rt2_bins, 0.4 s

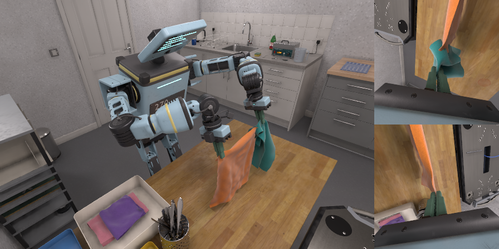R 586 -158 1120, 32 1 -95, 95 0 32, 2. L 584 172 1116, 32 13 -94, -95 4 -32, 5. Base. Camera 930 -661 1651, -61 58 -54, 71 70 -4

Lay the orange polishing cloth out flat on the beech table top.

0 127 127 125 126 142 129 255 127 131 125 148 142 130 255 128 128 128
